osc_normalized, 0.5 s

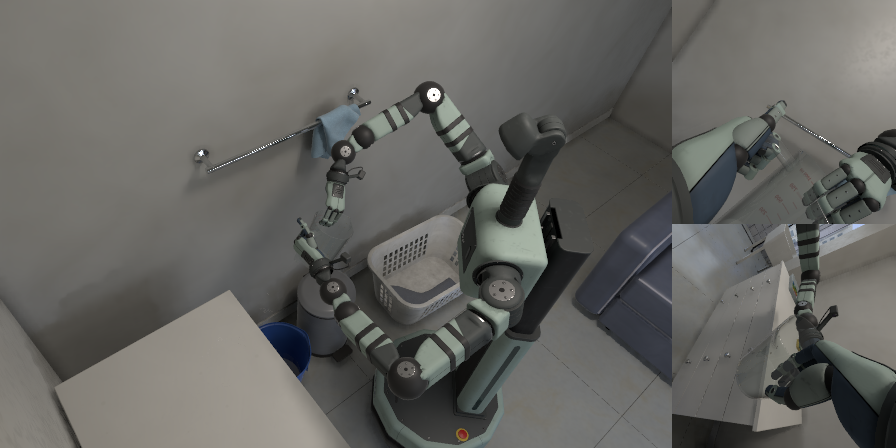R 520 -50 1079, 32 20 -93, -26 96 12, 8, tips 13 27 105, 17 47 106, 3 47 105, -10 49 102. L 561 16 1128, -4 -100 2, -97 3 -25, 0, tips 55 -80 67, 19 -34 51, 4 -38 48, -10 -36 43. Camera 472 939 2191, 2 -66 -75, -99 -11 8

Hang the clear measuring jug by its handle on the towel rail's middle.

[0.000, 0.000, 0.000, 0.000, 0.000, 0.000, 1.00, 0.006, 0.077, -0.023, 0.000, -0.047, -0.013, 0.005, -0.027, -0.008, -0.001, -0.018, -0.002, 0.000, 0.000, 0.000, 0.000, 0.000, 0.000, 1.00, 0.000, 0.000, 0.000, 0.000, 0.000, 0.000, 0.000, 0.000, 0.000, 0.000, 0.000, 0.000]
